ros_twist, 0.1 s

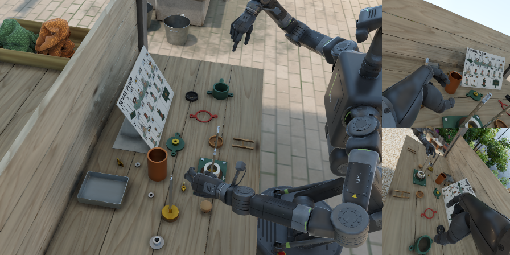R 446 -306 1102, 5 8 -100, 53 84 9, 53, tips 15 0 124, 15 93 125, 6 43 74, -10 40 66, -21 39 60. L 528 312 959, 25 -80 -55, -97 -19 -15, 36, tips 15 -21 124, 23 -72 125, 6 -73 125, -10 -40 66, -22 -39 59. Base. Camera 493 1127 2000, 7 -70 -71, -99 -15 6

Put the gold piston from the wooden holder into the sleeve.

right_twist: {linear: {x: 0.000, y: 0.000, z: 0.000}, angular: {x: 0.00, y: 0.00, z: 0.00}}
right_gripper: {position: 0.053}
right_thumb: {thumb_x: 0.000, thumb_y: 0.000, thumb_z: 0.000}
right_index: {index_x: 0.000, index_y: 0.000, index_z: 0.000}
right_middle: {middle_x: 0.000, middle_y: 0.000, middle_z: 0.000}
right_ring: {ring_x: 0.000, ring_y: 0.000, ring_z: 0.000}
right_little: {little_x: 0.000, little_y: 0.000, little_z: 0.000}
left_twist: {linear: {x: 0.010, y: 0.040, z: -0.057}, angular: {x: -0.19, y: -0.04, z: 0.71}}
left_gripper: {position: 0.036}
left_thumb: {thumb_x: 0.000, thumb_y: 0.000, thumb_z: 0.000}
left_index: {index_x: 0.000, index_y: 0.000, index_z: 0.000}
left_middle: {middle_x: 0.000, middle_y: 0.000, middle_z: 0.000}
left_ring: {ring_x: 0.000, ring_y: 0.000, ring_z: 0.000}
left_little: {little_x: 0.000, little_y: 0.000, little_z: 0.000}
cmd_vel: {linear: {x: 0.000, y: 0.000}, angular: {z: 0.00}}
